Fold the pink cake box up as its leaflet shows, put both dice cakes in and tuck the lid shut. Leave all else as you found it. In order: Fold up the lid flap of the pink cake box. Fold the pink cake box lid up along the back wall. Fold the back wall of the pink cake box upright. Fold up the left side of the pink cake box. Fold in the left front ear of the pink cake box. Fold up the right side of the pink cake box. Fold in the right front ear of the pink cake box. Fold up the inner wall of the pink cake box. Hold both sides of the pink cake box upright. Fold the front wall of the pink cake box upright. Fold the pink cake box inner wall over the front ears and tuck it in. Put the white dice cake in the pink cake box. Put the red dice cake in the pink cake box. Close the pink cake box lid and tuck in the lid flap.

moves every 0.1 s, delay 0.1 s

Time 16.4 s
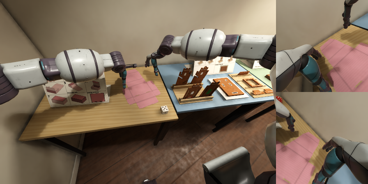C549 R526625418503600494454507589119t521486652i530630654m506630654e628542333 L471634394501600493520493402119t521514652i530370654m506370654e385553302

hold
R499500501 L499500500
R496500502 L496500502500499500500 B498500498
R491500505500499500500 L492500503 B495499496
R486500508500498500500 L487500505500498500500 B492499493
R482499510500498500500 L483499506 B490499490
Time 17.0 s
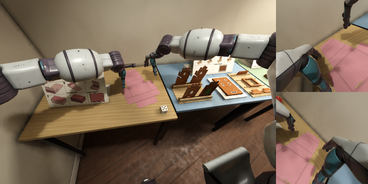C549 R524625419504600493453507588119t521486652i530630654m506630654e626542334 L469634395502600493521493402119t521514652i530370654m506370654e385553302

R478499512500498500500 L480499507500498500500 B488499487
R475500513501497500500 L476500508500497500500 B486499486
R472500514501497501500e475499515 L475500509501497500500e492497494 B485498485
R471500515500497501500 L474500509501497500500 B484498485
R471499515500497500500 L474498509500497500500 B484498485
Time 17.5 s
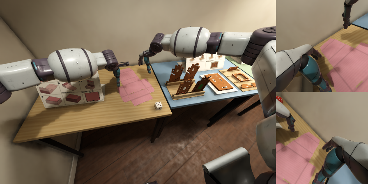C549 R513626425504600494450507586119t521486652i530630654m506630654e616543341 L459634399502600493525493403119t521514652i530370654m506370654e381553299

R474502513500497500500 L475501508500497500500 B485499486
R476501511501498500500 L478501507500497500500 B487499487
R479499510501498500500 L481500506 B489499489
R483500508 L485500505500498500500 B491499491
R489500506500499500500 L490500504 B494499494
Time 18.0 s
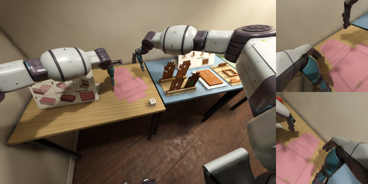C549 R499626432504600494445507583119t521486652i530630654m506630654e603544348 L446634403502600493529493405119t521514652i530370654m506370654e377553297

R494500503 L495500502
hold
hold
hold
hold
